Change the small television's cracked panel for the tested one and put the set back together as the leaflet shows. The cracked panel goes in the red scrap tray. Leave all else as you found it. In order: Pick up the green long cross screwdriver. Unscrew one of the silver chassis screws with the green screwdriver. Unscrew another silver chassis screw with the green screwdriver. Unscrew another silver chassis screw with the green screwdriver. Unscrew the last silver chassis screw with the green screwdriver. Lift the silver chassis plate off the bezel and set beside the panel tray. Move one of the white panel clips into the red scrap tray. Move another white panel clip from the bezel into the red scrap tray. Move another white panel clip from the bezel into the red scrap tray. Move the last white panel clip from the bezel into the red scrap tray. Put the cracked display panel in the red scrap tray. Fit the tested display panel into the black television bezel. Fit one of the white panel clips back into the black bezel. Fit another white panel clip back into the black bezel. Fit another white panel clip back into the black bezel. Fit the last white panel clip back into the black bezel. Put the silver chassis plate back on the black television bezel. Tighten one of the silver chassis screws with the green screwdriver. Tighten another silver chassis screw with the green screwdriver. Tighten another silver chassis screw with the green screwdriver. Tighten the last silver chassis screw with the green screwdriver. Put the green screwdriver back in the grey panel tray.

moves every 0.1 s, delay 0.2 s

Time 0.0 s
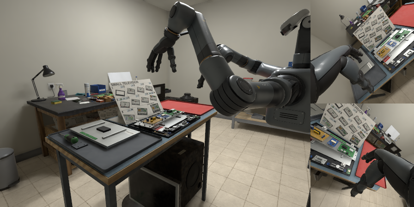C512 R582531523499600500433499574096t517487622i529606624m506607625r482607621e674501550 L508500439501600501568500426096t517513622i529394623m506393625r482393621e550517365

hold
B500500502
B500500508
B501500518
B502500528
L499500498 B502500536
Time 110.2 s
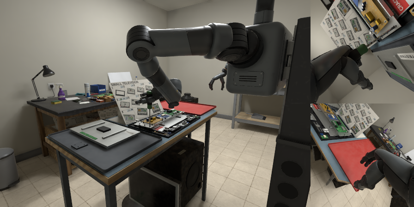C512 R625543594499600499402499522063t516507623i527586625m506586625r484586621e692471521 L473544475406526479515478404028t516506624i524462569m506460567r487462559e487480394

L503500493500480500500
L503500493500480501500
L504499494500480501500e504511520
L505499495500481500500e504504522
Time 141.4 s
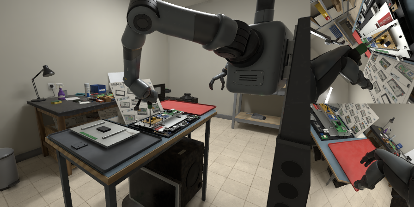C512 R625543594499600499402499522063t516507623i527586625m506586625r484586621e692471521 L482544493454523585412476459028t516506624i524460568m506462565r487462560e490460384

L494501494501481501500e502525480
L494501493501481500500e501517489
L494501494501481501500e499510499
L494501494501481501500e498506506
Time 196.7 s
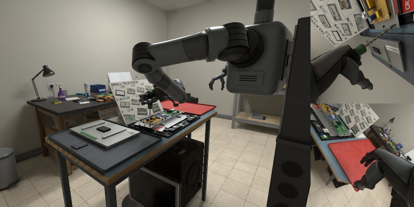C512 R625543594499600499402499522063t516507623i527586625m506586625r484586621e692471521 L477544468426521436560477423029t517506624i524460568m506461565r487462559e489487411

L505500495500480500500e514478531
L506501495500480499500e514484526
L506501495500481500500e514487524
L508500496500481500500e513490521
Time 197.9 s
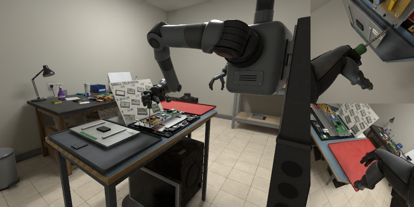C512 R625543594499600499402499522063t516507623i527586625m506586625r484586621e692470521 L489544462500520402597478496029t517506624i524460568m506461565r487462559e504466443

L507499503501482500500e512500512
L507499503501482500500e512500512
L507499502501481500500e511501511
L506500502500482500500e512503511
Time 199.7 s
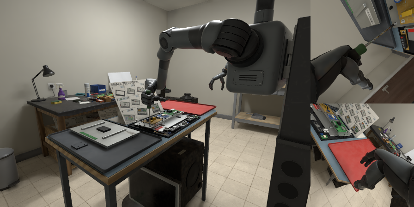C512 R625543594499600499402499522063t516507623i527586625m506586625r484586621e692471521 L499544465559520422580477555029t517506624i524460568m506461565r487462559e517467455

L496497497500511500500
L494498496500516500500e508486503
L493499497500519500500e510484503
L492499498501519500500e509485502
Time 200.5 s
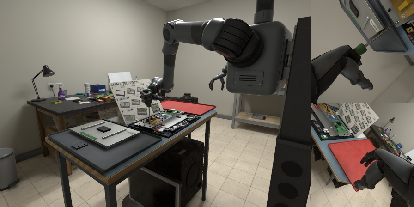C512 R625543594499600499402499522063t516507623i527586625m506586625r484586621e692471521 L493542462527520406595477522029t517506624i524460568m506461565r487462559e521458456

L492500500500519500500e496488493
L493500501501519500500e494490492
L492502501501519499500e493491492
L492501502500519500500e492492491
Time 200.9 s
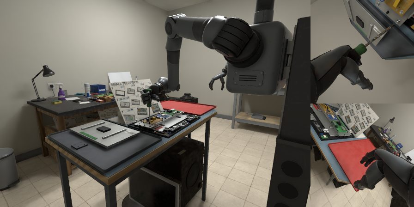C512 R625543594499600499402499522063t516507623i527586625m506586625r484586621e692471521 L488541462498519402597478494029t517506624i524460568m506461565r487462559e522452455

L493500503500519500500e489494489
L493500502501519500500e489494488
L493500503501518500500e488495487
L493500503500518500500e488496488
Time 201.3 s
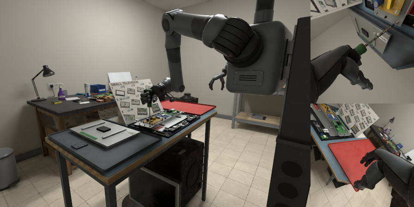C512 R625543594499600499402499522063t516507623i527586625m506586625r484586621e692471521 L484542463470519407591477466029t517506624i524460568m506461565r487462559e519449451

L493500503500519500500e486497486
L493500504500519500500e483499483
L494500504500519500500e480502480
L494499505500519500500e479503478
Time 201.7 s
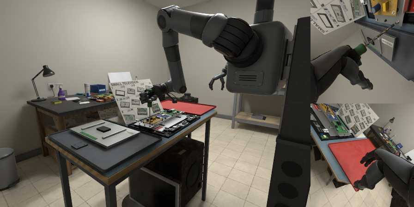C512 R625543594499600499402499522063t516507623i527586625m506586625r484586621e692471521 L480542465445520419578477442029t517506624i524460568m506461565r487462559e513447445

L494499505500519500500e480504477
L495500505500519500500e481506476
L496500506500519500500e481507474
L496500506500519500500e482507473
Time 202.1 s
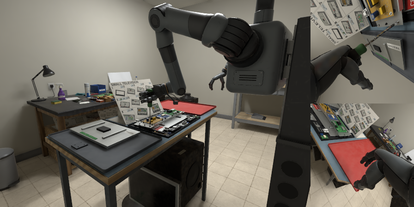C512 R625543594499600499402499522063t516507623i527586625m506586625r484586621e692471521 L476542468424520438558477422029t517506624i524460568m506461565r487462559e505449436

L496500507500519500500e483507473
L497500508500519500500e484508471
L497501508500519500500e486509469
L496502507500519500500e487509467
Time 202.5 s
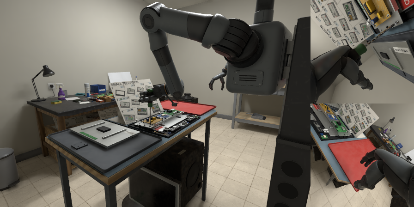C512 R625543594499600499402499522063t516507623i527586625m506586625r484586621e692471521 L474542472410520462533477409029t517506624i524460568m506461565r487462559e497452425

L497501507500519500500e488509466
L498500506500519500500e490509465
L499500504500513500500e494506475
hold
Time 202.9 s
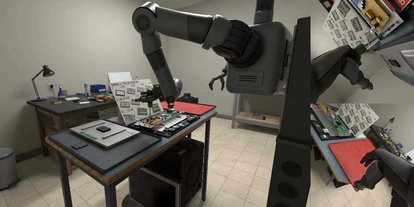C512 R625543594499600499402499522063t516507623i527586625m506586625r484586621e692471521 L473542477403520489506477403029t517506624i524460568m506461565r487462559e491456411

hold
hold
hold
hold
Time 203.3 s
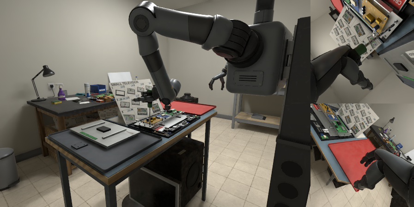C512 R625543594499600499402499522063t516507623i527586625m506586625r484586621e692471521 L472542478402520500495477403029t517506624i524460568m506461565r487462559e490457405

hold
L499500499
hold
hold
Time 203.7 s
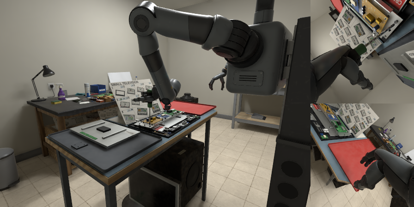C512 R625543594499600499402499522063t516507623i527586625m506586625r484586621e692471521 L472542478402520500495477403029t517506624i524460568m506461565r487462559e490457405

L501499503500508499500e498504484
L501498507501516499500e496508468
L501498507501519500500e497510464
L501499508500520500500e499510465
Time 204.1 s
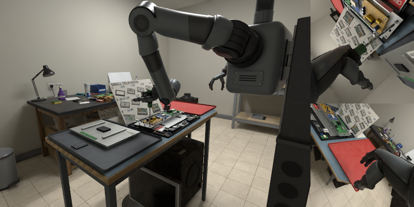C512 R625543595499600499402499522063t516507623i527586625m506586625r484586621e692471521 L473542479402520505491477403029t517506624i524460568m506461565r487462559e489458402

L503500509500520500500e500511466
L504500508500520500500e502511469
L504500507500520500500e503510471
L504499506500520500500e504510474
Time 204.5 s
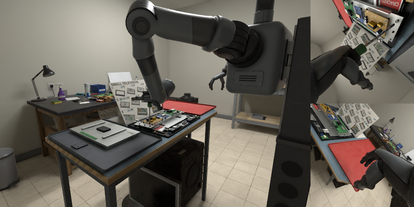C512 R625543594499600499402499522063t516507623i527586625m506586625r484586621e692471521 L473542484407520532464478409029t517506624i524460568m506461565r487462559e489463388

L505499506500520500500
L505500506500520499500
L505500506500519499500
L505500505499519500500
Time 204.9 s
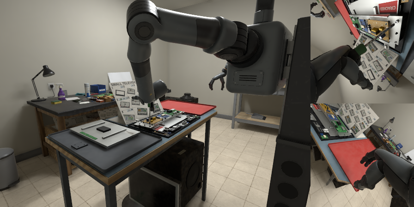C512 R625543594499600499402499522063t516507623i527586625m506586625r484586621e692471521 L476541488420519557440478424029t517506624i524460568m506461565r487462559e490466378

L505499505499519500500
L505500504499519500500
L506500505499520499500
L507500505499520499500
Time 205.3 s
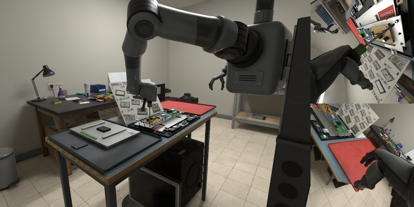C512 R625543594499600499402499522063t516507623i527586625m506586625r484586621e692471521 L479541491440519577421477444029t517506624i524460568m506461565r487462559e490463378

L508500504499519500500e499491520
L508500504499519500500e499494519
L508500502499519500500
L508499501499519500500
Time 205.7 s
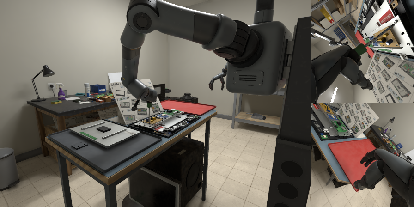C512 R625543594499600499402499522063t516507623i527586625m506586625r484586621e692471521 L483542494465519592408477469029t517506624i524460568m506461565r487462559e490458387

L508499501500519500500
L508499500500519500500
L508500500500518500500
L508500500500518500500
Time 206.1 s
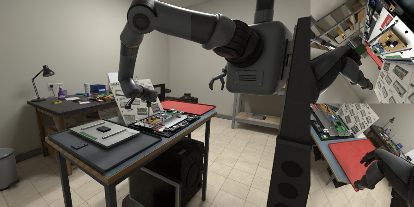C512 R625543594499600499402499522063t516507623i527586625m506586625r484586621e692471521 L488541494493520598403477497029t517506624i524460568m506461565r487462559e490457396

L508499499500519500500e501503525
L508499498499519500500
L508500498500519500500
L509502498500519500500
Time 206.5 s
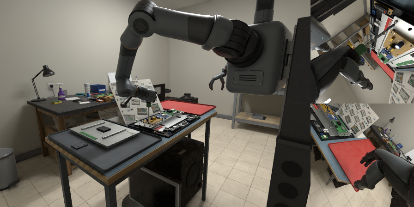C512 R625543594499600499402499522063t516507623i527586625m506586625r484586621e692471521 L492541494521520596406477525029t517506624i524460568m506461565r487462559e490458405

L509501497500519500500
L508500496500518500500
L507501495500518500500
L507501495500519500500
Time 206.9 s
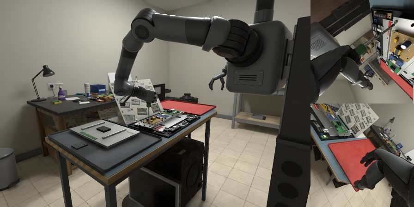C512 R625543594499600499402499522063t516507623i527586625m506586625r484586621e692471521 L497542493547520586417477551029t517506624i524460568m506461565r487462559e490461415

L506500495500518500500
L505499495500516500500
L504499495500512500500
L503500497500508500500
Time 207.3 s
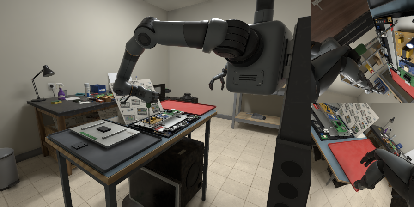C512 R625543594499600499402499522063t516507623i527586625m506586625r484586621e692471521 L501542490569520569434477572029t517506624i524460568m506461565r487462559e493466423

L501500498500504500500
hold
hold
hold
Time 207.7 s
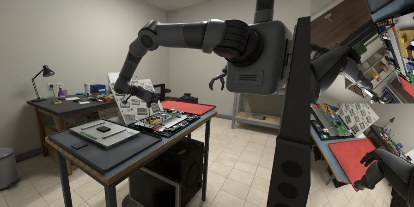C512 R625543594499600499402499522063t516507623i527586625m506586625r484586621e692471521 L502542488578519560444478580029t517506624i524460568m506461565r487462559e495467429

hold
hold
L501500500
L501501500
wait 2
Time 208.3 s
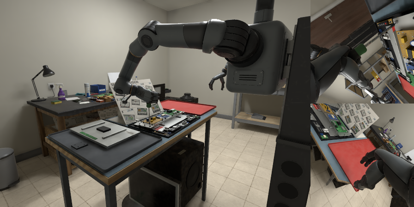C512 R625543594499600499402499522063t516507623i527586625m506586625r484586621e692471521 L503542488578519560444478580029t517506624i524460568m506461565r487462559e495467429

hold
L500500500499500500500
L500500500499500499500
L500501500499500499500
hold
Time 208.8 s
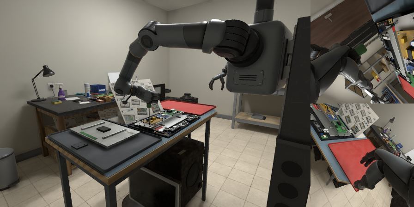C512 R625543594499600499402499522063t516507623i527586625m506586625r484586621e692471521 L503542488578520559444478580029t517506624i524460568m506461565r487462559e495467429

L500502500
L499502499
L499503499
L500503499
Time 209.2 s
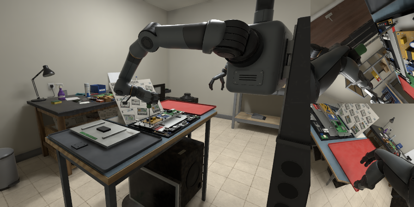C512 R625543594499600499402499522063t516507623i527586625m506586625r484586621e692471521 L503543488578519559444479580029t517506624i524460568m506461565r487462559e495468430

L500503499
L499503500500499500500
L498503502500496500500
L497503503500491499500
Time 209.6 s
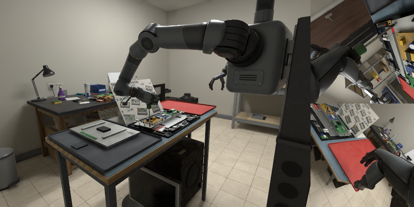C512 R625543594499600499402499522063t516507623i527586625m506586625r484586621e692471521 L502544488578520559444479580029t517506624i524460568m506461565r487462559e495469430

L495502504500486499500
L494502504500483499500m500499499r500501500
L493502505501481499500m500498499r500502500
L493503505501480499500m500496499
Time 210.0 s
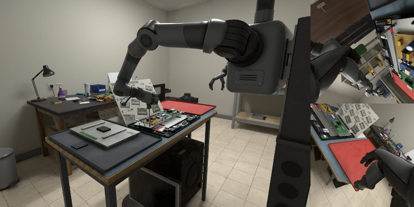C512 R625543594499600499402499522063t516507623i527586625m506586625r484586621e692471521 L501544490568520571432480571029t517506624i524460568m506461565r487462559e494467427

L493503504501481499500r500502499
L493502503500481499500r500501499
L493502502500481499500m500498496r500499498
L492502502501480500500
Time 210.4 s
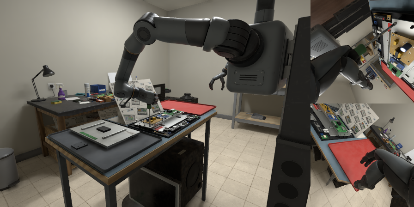C512 R625543594499600499402499522063t516507623i527586625m506586625r484586621e692471521 L497544493545520587415479549030t517506624i524460568m506459567r487464560e492463419

L492502502501480500500
L492502501501481499500
L491502501501481499500m500500497r500498501
L491503500501481500500m500500496r500498502e497500475
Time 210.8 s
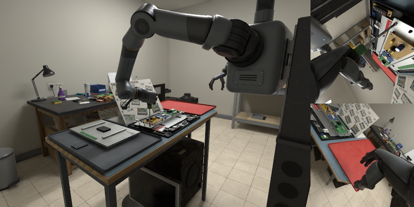C512 R625543594499600499402499522063t516507623i527586625m506586625r484586621e692471521 L493544495518520596405479522030t517506624i524460568m506459566r487463559e490458411

L491503499501481500500m500500495r500497502e498502473
L491503498500481500500m500499494e498505471
L491503497501481500500r500498500e498508469
L492501497501480500500r500500498e498508472
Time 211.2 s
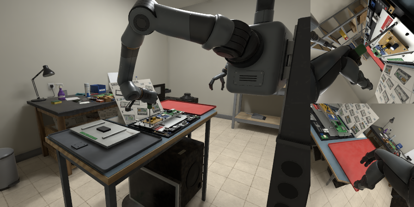C512 R625543594499600499402499522063t516507623i527586625m506586625r484586621e692471521 L488544495491520598402480495029t517506624i524460568m506460566r487462561e490457401

L492502497501481500500
L492502497501481500500
L492502496500481500500
L493501496501481500500
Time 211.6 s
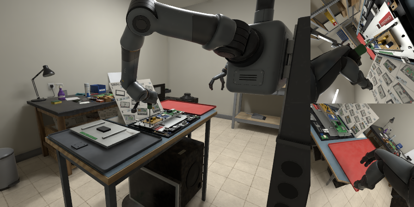C512 R625543594499600499402499522063t516507623i527586625m506586625r484586621e692471521 L483544494463519591408480467029t517506624i524460568m506461565r487461560e489459389

L493501495501481500500
L492501494501481500500
L492501493501481501500
L493501493501481501500e501516490
